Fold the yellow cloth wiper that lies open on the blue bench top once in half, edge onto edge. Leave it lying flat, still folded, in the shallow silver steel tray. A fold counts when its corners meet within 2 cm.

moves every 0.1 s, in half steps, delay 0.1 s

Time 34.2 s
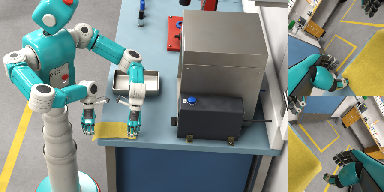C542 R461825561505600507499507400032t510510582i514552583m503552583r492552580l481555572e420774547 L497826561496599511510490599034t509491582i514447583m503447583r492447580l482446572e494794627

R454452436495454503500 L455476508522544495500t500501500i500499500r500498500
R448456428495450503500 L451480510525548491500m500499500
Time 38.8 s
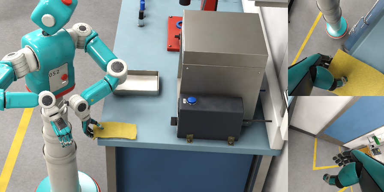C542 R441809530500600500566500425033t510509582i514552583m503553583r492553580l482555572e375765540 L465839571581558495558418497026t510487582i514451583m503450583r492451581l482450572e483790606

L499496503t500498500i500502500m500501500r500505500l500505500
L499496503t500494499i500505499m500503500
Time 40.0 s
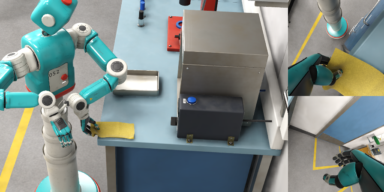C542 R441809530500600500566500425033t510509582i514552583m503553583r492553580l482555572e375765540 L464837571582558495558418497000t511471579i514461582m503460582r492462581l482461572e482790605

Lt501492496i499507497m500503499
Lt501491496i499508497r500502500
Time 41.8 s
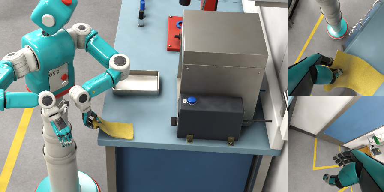C542 R441809530500600500566500425033t510509582i514552583m503553583r492553580l482555572e375765540 L467827571580560495560420496000t511470580i514461583m503463582r492466581l482465572e486784607

L548420501500500513500l500501500
L550420500500498513500t501489495i498511496
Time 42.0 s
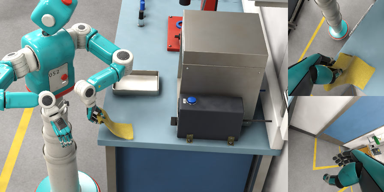C542 R441809530500600500566500425033t510509582i514552583m503553583r492553580l481555572e375765540 L472819571577564496564423496000t511469580i515462583m503463582r492467581l482466572e489780610

L550420500501498515500
L549426508500500516500t501488494m500503498r500501500e517454527
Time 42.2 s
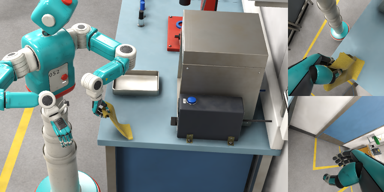C542 R441809530500600500566500425033t510509582i514552583m503553583r492553580l482555572e375765540 L477811571574567496567426496000t511469580i515462583m502464582r492467581l482466572e491776612

L551434523500500516500l500501500e517454536
L553446544500498513500m501504498e522470549
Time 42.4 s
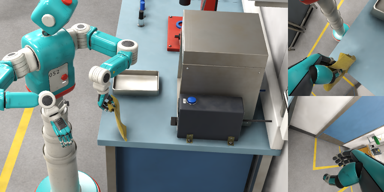C542 R441809530500600500566500425033t510509582i514552583m503553583r492553580l481555572e375765540 L483802571569573496573431496000t510469580i515462583m502464582r492468581l482466572e494769618

L557462567501498515500e527482572
L559472584501500515500e526484586
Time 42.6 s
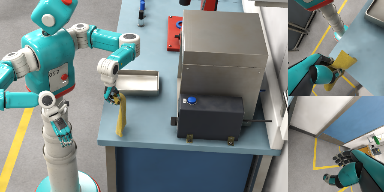C542 R441809530500600500566500425033t510509582i514552583m503553583r492553580l482555572e375765540 L487798575566575497575434496000t510469580i515462583m502464582r492468581l482467572e495768621

R500498504 L560476590500498516500e520490592
L559476593500498516500
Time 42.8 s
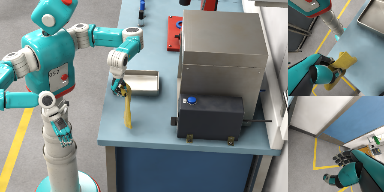C542 R441809531500600500566500425033t510509582i514552583m503553583r492553580l481555572e375765540 L495794585560580497580440496000t511469580i515461583m503463582r492468581l482467572e499766635

L558476591501498515500
L557480590502500512500
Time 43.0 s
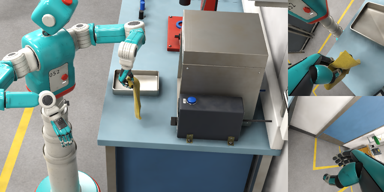C542 R441809531500600500566500425033t510509582i514552583m503553583r492553580l482555572e375766540 L500793592556583497583444497000t511469580i515461583m503463582r492468581l482467572e499766640

L557484590500498509500
L556490588501498506500
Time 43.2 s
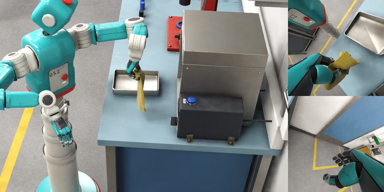C542 R441809531500600500566500425033t510509582i514552583m503553583r492553580l482555572e375766540 L506791602552585498585448497000t511469580i515461583m503463582r492468581l482467572e499767648

L554494587
L554498587
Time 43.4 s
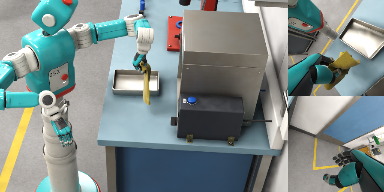C542 R441809531500600500566500425033t510509582i514552583m503553583r492553580l481555572e375766540 L513789613550587498587450497000t511469580i515461583m503463582r492468581l482467572e498768658

L554500587500498500500
L553500585
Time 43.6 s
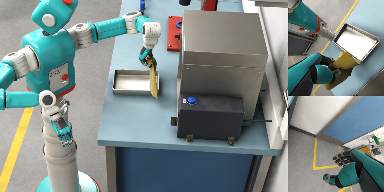C542 R441809531500600500566500425033t510509582i514552583m503553583r492553580l482555572e375766540 L519789622549587498587451497000t511469580i515462583m503463582r492468581l482467572e496769663

L552500584
L546498573501498497500
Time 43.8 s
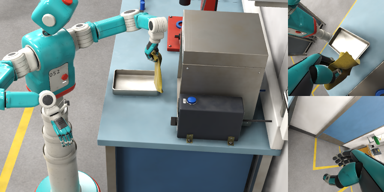C542 R441809531500600500566500425033t510509582i514552583m503553583r492553580l482555572e375766540 L523789629549587498587451498000t511469580i515462583m503463582r492468581l482467572e495769665

L534498554
L518498533
